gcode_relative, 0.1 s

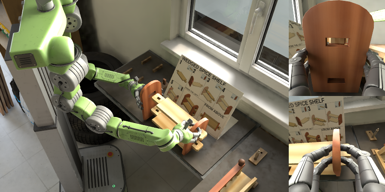R 588 -294 1017, 67 48 -56, 53 -84 -10, 11, tips 18 -14 145, 18 13 145, -18 14 145, -18 -14 145. L 441 11 936, 52 -84 14, -85 -52 1, 126, tips 18 77 144, 18 -75 145, -18 -75 145, -18 76 144. Base. Camera 245 -1096 2201, 9 67 -74, 98 -17 -3

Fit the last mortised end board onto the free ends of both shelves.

T1 G91 G1 X0.0 Y0.0 Z0.0 A0.0 B0.0 C0.0 S0.0
T2 G91 G1 X0.3 Y0.1 Z1.2 A0.0 B0.0 C0.0 S120.0
